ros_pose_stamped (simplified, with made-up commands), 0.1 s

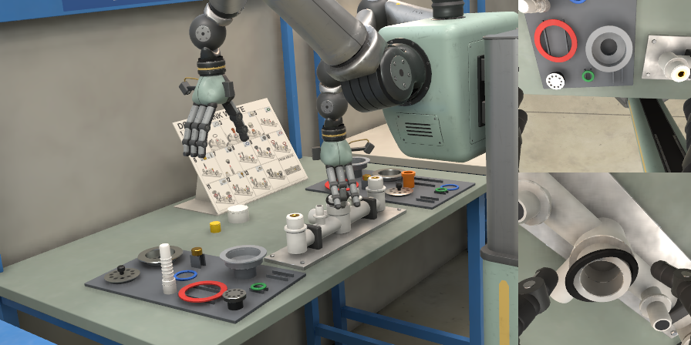R 376 -10 106, 0 -1 -100, -76 65 -1, 76, tips 0 -48 145, 23 99 132, 0 45 146, -23 101 131. L 423 330 315, 0 0 -100, 0 -100 0, 126, tips 0 76 145, 23 -74 147, 0 -74 147, -23 -74 147. Base. Camera -712 1384 641, 67 -69 -25, -73 -68 -9
right_pose: {position: {x: 0.3761, y: -0.0098, z: 0.1057}, orientation: {x: 0.420, y: -0.908, z: 0.003, w: 0.001}}
right_gripper: {position: 0.0757}
right_thumb: {thumb_x: 0.0000, thumb_y: -0.0480, thumb_z: 0.1447}
right_index: {index_x: 0.0230, index_y: 0.0993, index_z: 0.1322}
right_middle: {middle_x: 0.0000, middle_y: 0.0454, middle_z: 0.1465}
right_ring: {ring_x: -0.0230, ring_y: 0.1005, ring_z: 0.1311}
left_pose: {position: {x: 0.4227, y: 0.3297, z: 0.3152}, orientation: {x: 1.000, y: 0.000, z: -0.001, w: 0.001}}
left_gripper: {position: 0.1261}
left_thumb: {thumb_x: 0.0000, thumb_y: 0.0757, thumb_z: 0.1449}
left_index: {index_x: 0.0230, index_y: -0.0741, index_z: 0.1465}
left_middle: {middle_x: 0.0000, middle_y: -0.0741, middle_z: 0.1465}
left_ring: {ring_x: -0.0230, ring_y: -0.0741, ring_z: 0.1465}
base: {forward: 0.0000, left: 0.0000, turn_left: 0.000}

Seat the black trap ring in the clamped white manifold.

right_pose: {position: {x: 0.3775, y: -0.0102, z: 0.1310}, orientation: {x: 0.419, y: -0.908, z: 0.003, w: 0.001}}
right_gripper: {position: 0.0771}
right_thumb: {thumb_x: 0.0000, thumb_y: -0.0481, thumb_z: 0.1447}
right_index: {index_x: 0.0230, index_y: 0.1029, index_z: 0.1287}
right_middle: {middle_x: 0.0000, middle_y: 0.0462, middle_z: 0.1464}
right_ring: {ring_x: -0.0230, ring_y: 0.1039, ring_z: 0.1276}
left_pose: {position: {x: 0.4225, y: 0.3297, z: 0.3153}, orientation: {x: 1.000, y: 0.000, z: 0.000, w: 0.000}}
